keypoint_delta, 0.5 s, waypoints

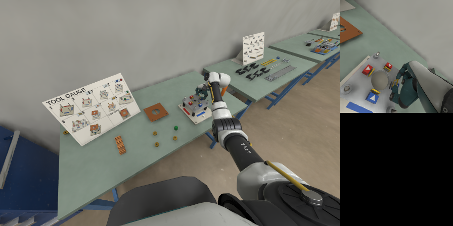R 223 552 638, 0 100 0, -50 0 87, 9, tips 18 29 106, 18 63 108, 6 44 66, -10 41 60, -21 41 54. Base. Head -12 48. Camera 1502, 0 75 66, 100 0 0

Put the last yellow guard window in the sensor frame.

R499504500499501504503501496t500502499i500497499m500500500r500500500l500500500 B500500500
